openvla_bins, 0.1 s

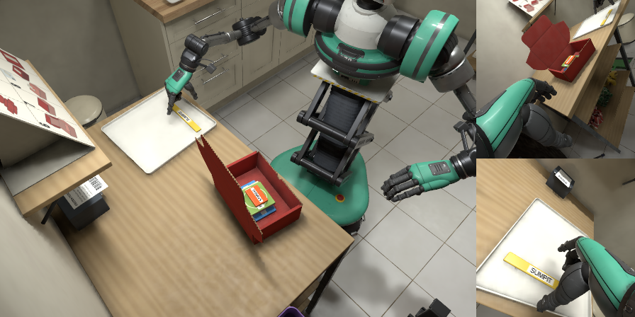R -203 -197 1268, 2 59 80, -76 53 -37, 71, tips 15 -11 123, 15 105 124, 6 44 75, -10 40 66, -21 39 62. L 434 83 921, -22 60 77, 97 10 21, 83, tips 15 2 124, 21 -96 126, 4 -95 126, -12 -96 121, -28 -97 106. Base. Camera 1785, -3 -60 -80

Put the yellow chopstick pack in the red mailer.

128 130 133 128 128 128 129 128 131 127 128 125 126 128 128 128 128 128 128 128 128 128 128 128 128 128 128 128 222 128 128 128 128 128 128 128 128 128 128 128 128 128 128 128 128 128 128
